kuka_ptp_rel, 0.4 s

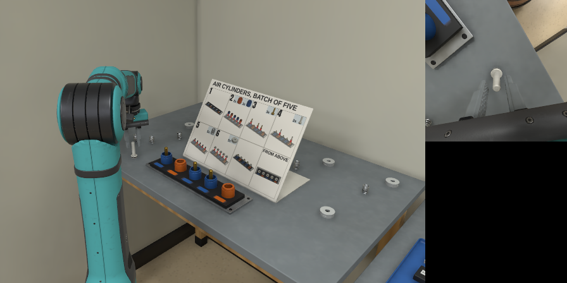R joints -72 -2 108 0 74 -18, 235 540 56, 0 0 -100, -100 0 0, 28. Base. Camera 12 -708 664, 35 83 -43, 92 -39 1

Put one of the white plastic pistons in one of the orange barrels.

PTP_REL {A1 0.08, A2 -0.13, A3 0.21, A4 0.20, A5 -0.41, A6 -0.13}
GRIP(6.0)
